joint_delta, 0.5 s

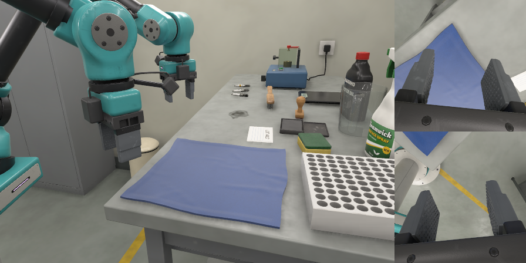R joints -18 30 102 -23 58 -10, 600 -162 1044, 0 -1 -100, 68 -73 0, 56. L joints -12 34 91 -23 61 -36, 657 211 1038, 0 0 -100, 87 49 0, 56. Camera 767 -595 1243, -7 93 -37, 100 6 -3

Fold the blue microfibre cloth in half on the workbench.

R476541588467389333501 L513532561471409176501
